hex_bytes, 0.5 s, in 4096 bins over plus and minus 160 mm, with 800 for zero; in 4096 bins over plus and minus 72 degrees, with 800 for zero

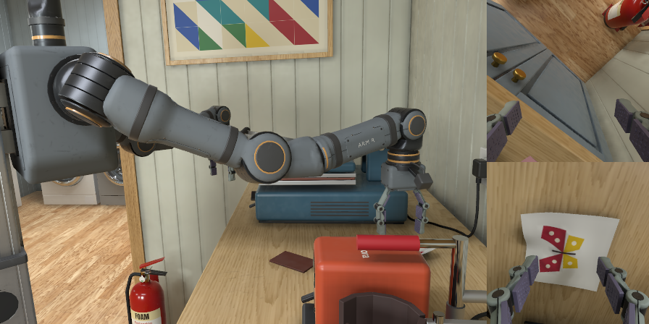R 328 340 833, 0 100 0, -100 0 -6, 72. L -93 359 1424, 0 100 0, -60 0 80, 106. Camera 400, -1 21 98, 100 5 0

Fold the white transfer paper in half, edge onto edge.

7E180A7F67FF8026FB51A800800800800800800000
